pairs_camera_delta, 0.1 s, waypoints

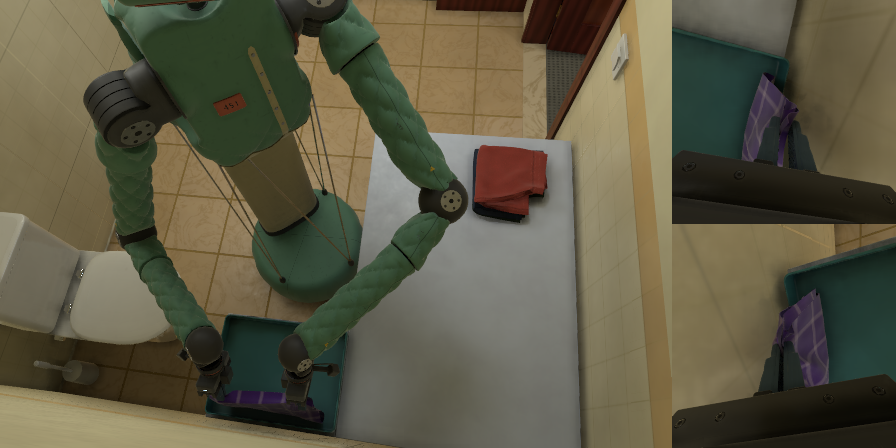R -304 452 1344, 5 78 63, 18 -62 76, 2. L -85 464 1321, 3 78 63, -17 62 -76, 12. Base. Camera 1547, -11 -38 -92

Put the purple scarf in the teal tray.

R: position x=+8 y=-21 z=+44 rotation rx=+0.4 ry=+1.1 rz=-0.5 grip=+2 | L: position x=+9 y=-16 z=+41 rotation rx=+1.5 ry=+0.7 rz=+0.8 grip=-6 | base forward=+0 left=+0 turn_left=-0.1
